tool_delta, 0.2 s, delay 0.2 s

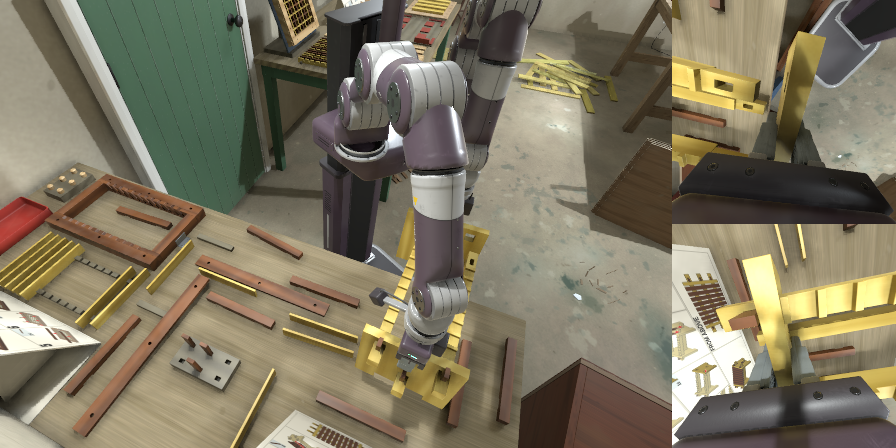R 150 667 249, -4 100 -4, 42 5 90, 22. L 282 671 572, -4 99 -11, 37 11 92, 22. Base. Camera 845, 1 75 66, 100 -2 0

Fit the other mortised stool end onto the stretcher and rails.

R506503500494498494478 L506496506501500500478 B500500500
